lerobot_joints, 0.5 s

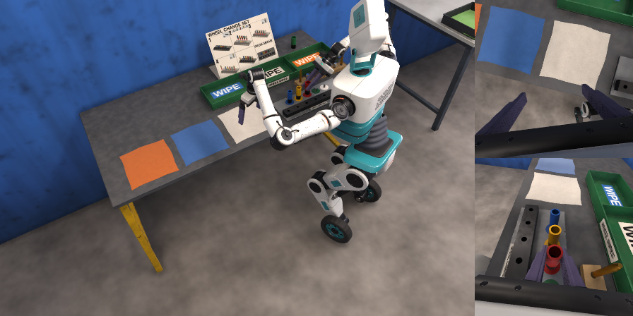R joints 109 60 -112 138 -102 36 21, 387 -54 889, 31 63 -71, 89 -45 0, 29. L joints 120 76 -88 105 -80 108 -149, 414 410 1019, 21 0 -98, 0 -100 0, 128. Torso joints 254. Base. Camera -493 1416 2264, 47 -46 -76, -76 -64 -8
{"right_j1.pos": 108.6, "right_j2.pos": 59.6, "right_j3.pos": -111.7, "right_j4.pos": 137.7, "right_j5.pos": -102.5, "right_j6.pos": 36.2, "right_j7.pos": 21.2, "right_grip.pos": 23, "left_j1.pos": 120.3, "left_j2.pos": 76.1, "left_j3.pos": -88.2, "left_j4.pos": 104.9, "left_j5.pos": -80.2, "left_j6.pos": 107.8, "left_j7.pos": -149.4, "left_grip.pos": 100, "t1.pos": 254.0, "forward.pos": 0.0, "left.pos": 0.0, "turn_left.pos": 0.0}

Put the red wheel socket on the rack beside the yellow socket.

{"right_j1.pos": 107.1, "right_j2.pos": 59.4, "right_j3.pos": -112.2, "right_j4.pos": 137.5, "right_j5.pos": -105.1, "right_j6.pos": 35.6, "right_j7.pos": 22.1, "right_grip.pos": 0, "left_j1.pos": 120.3, "left_j2.pos": 76.1, "left_j3.pos": -88.2, "left_j4.pos": 105.0, "left_j5.pos": -80.3, "left_j6.pos": 107.8, "left_j7.pos": -149.4, "left_grip.pos": 100, "t1.pos": 254.1, "forward.pos": -0.1, "left.pos": -0.1, "turn_left.pos": 0.0}
